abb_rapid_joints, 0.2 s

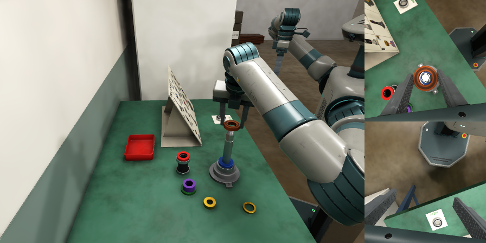R joints 118 38 -68 130 -47 103 -78, 339 -155 273, 0 0 -100, 0 100 0, 128. L joints 134 77 -103 117 127 -92 145, 430 355 240, 6 -39 -92, -99 -14 0, 54. Torso joints 606. Base. Camera 321 998 616, 36 -78 -51, -90 -43 1
T_ROB_R: MoveAbsJ [117.8,37.7,-67.8,130.5,-46.8,102.5,-77.8], vmax, fine, tool0;
T_ROB_R: g_MoveTo 128.0;
T_ROB_L: MoveAbsJ [133.7,76.5,-103.0,117.4,127.2,-92.4,145.0], vmax, fine, tool0;
T_ROB_L: g_MoveTo 53.7;
Set_torso [605.6];
Set_base [0.0,0.0,0.0];

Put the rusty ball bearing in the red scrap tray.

T_ROB_L: MoveAbsJ [134.0,76.0,-102.7,116.7,127.4,-92.7,145.3], vmax, fine, tool0;
T_ROB_L: g_MoveTo 43.9;
Set_base [-0.2,0.0,0.0];
